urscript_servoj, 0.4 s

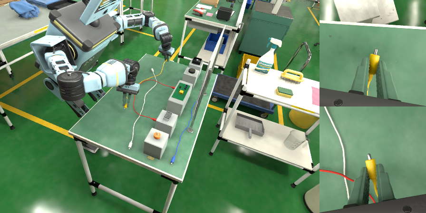R joints 135 43 -100 117 87 -102 153, 470 -243 81, 5 -34 -94, -99 -17 0, 13. L joints 124 62 -93 112 73 -99 127, 499 388 46, 7 34 -94, 98 -20 0, 13. Torso joints 306. Base. Camera 837 -934 816, -18 70 -69, 93 34 10
servoj([2.3503, 0.7442, -1.7496, 2.0374, 1.5222, -1.7818, 2.6709]) # right
rq_move(226) # right
servoj([2.1577, 1.0813, -1.6288, 1.9461, 1.2731, -1.7328, 2.2175]) # left
rq_move(225) # left
set_torso([0.306])
set_base([0.000, 0.000, 0.0000])

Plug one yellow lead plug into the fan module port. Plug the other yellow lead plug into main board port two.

servoj([2.3443, 0.5871, -1.7177, 1.9692, 1.4738, -1.7411, 2.4498]) # right
rq_move(255) # right
servoj([2.1619, 1.0836, -1.6167, 1.9353, 1.2282, -1.6457, 1.9045]) # left
rq_move(255) # left
set_base([0.000, 0.000, -0.0001])
